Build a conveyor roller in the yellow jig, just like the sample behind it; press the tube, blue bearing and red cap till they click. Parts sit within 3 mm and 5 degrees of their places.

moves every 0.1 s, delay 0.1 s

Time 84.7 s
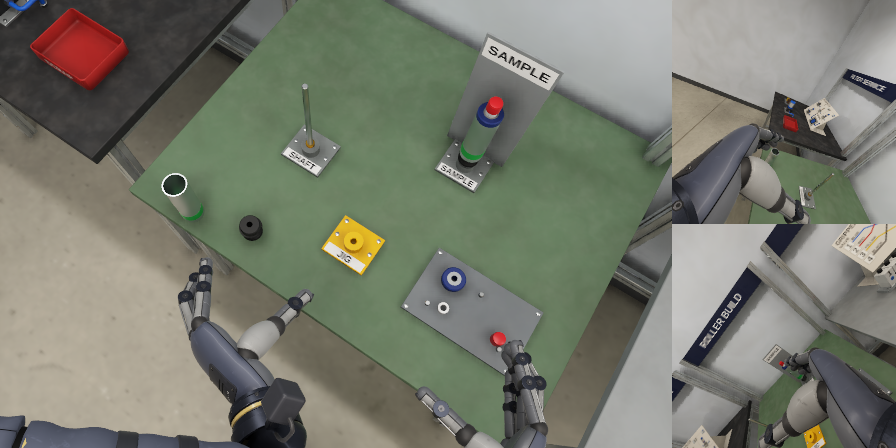C571 R536649260457510590590513542096t515488623i521606624m504606625r487607622l472604602e602637170 L475645283524547585596500472096t515512623i521394624m504394625r487393622l472396602e415599239

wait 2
L499502500499500498500
L499505501496499496500e495502499
L498508501494499494500e493503497
L498509501492499491500e489505497
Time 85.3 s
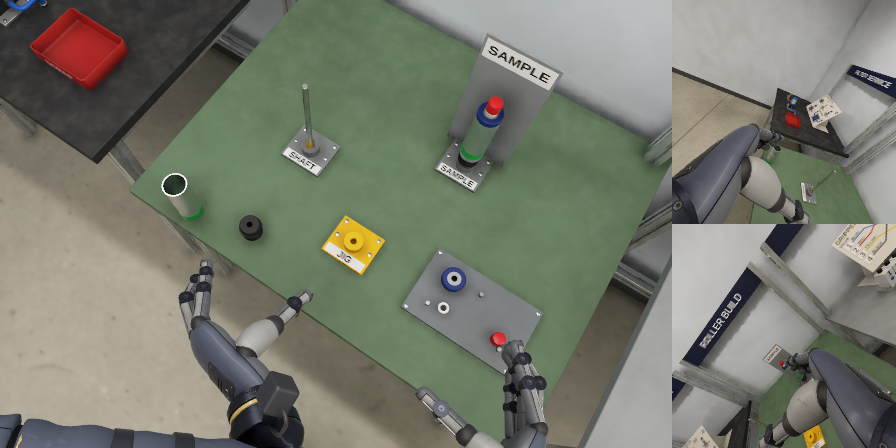C571 R536649260457510590590513542096t515488623i521606624m504606625r487607622l472604602e602638170 L475647284526549583596494473096t515512623i521394624m504394625r487393622l472396602e414600239

L498512501490498488500e485508497
L500515501488498484500e483510497
L502517500485498481500e480512496
L505517498484498478500e478514496
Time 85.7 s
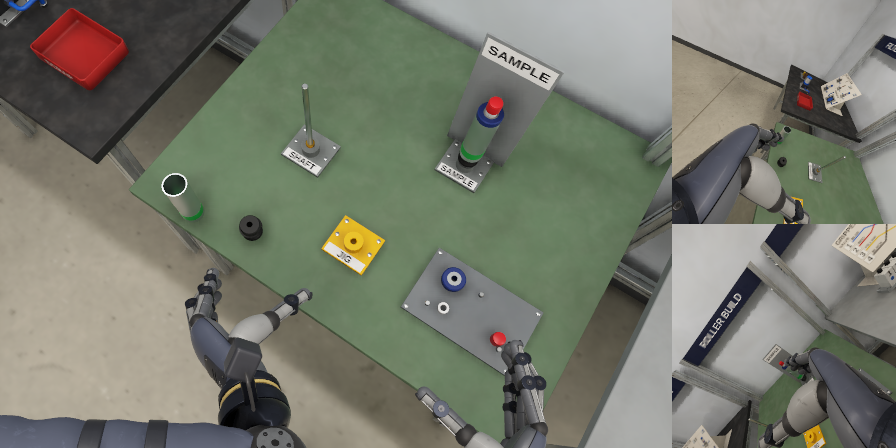C571 R536649260457510590590513542096t515488623i521606624m504606625r487607622l472604602e602638170 L475654284536557574592468480096t515512623i521394624m504394625r487393622l472396602e407604238

L509516496483498474500e477518497
L515513495481498470500e475520497
L520508494480499466500e475524498
L524501493479498462500e475527499
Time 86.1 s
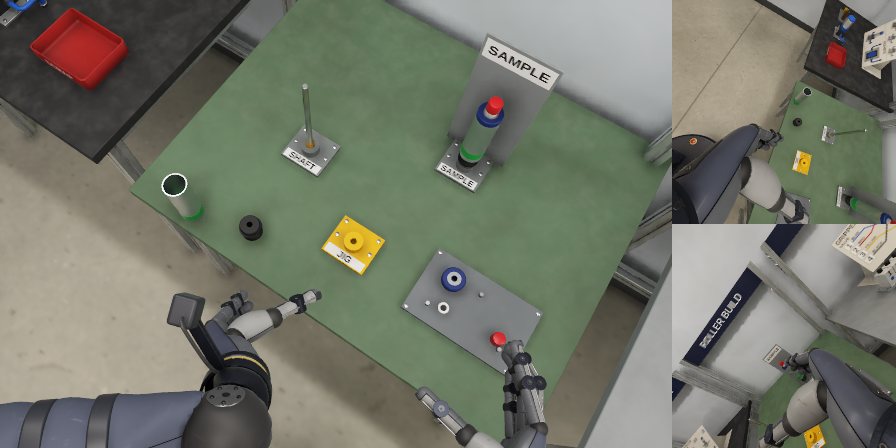C571 R536649260457510590590513542096t515488623i521606624m504606625r487607622l472604602e602638170 L481659282555556562574433494096t515512623i521394624m504394625r487393622l472396602e399610237

L528492494478498459500e476530501
L530481496478497456500e478533503
L530470499477497453500e480536505
L528459503477496451500e482537507
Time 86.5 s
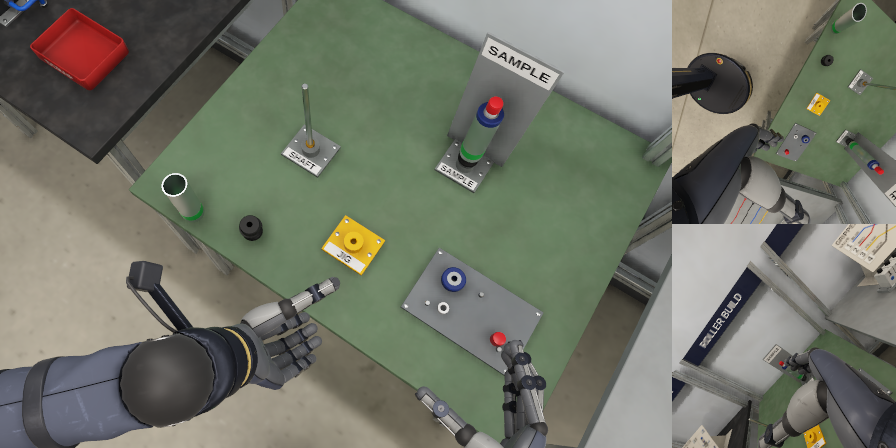C571 R536649260457510590590513542096t515488623i521606624m504606625r487607622l472604602e602638170 L496651279583525550512405527096t515512623i521394624m504394625r487393622l472396602e387625237

L522449509476494449500e486538509
L513440517473493448500e489539512
L503435525471493447500e492540514
L492435534470492448500e496537515
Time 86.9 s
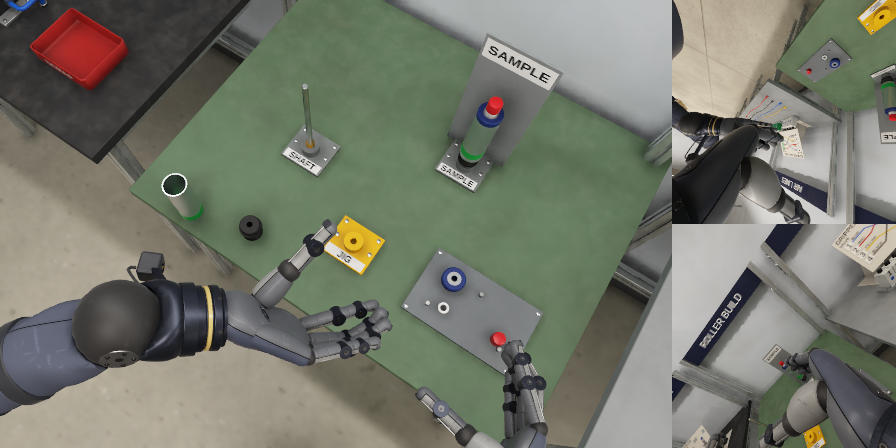C571 R536649260457510590590513542096t515488623i521606624m504606625r487607622l472604602e602637170 L502628284582486556451432555096t515512623i521394624m504394625r487393622l472396602e383637240

L482440543468491449500
L476449551466491451500
L473462557464491454500
L472476562463491458500
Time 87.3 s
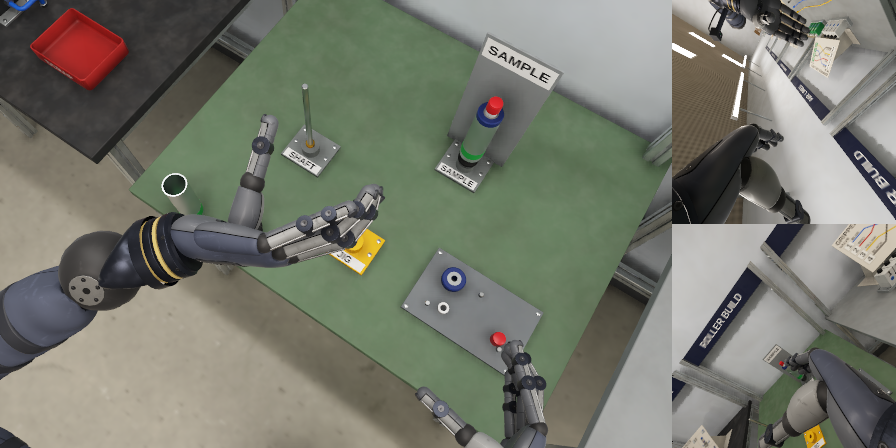C571 R536649260457510590590513542096t515488623i521606624m504606625r487607622l472604602e602638170 L493604305554468578421513560096t515512623i521394624m504394625r487393622l472396602e383652248

L475491563461491462500
L481504561460491466500e517514525
L489516557460491470500e520511526
L497526550461491475500
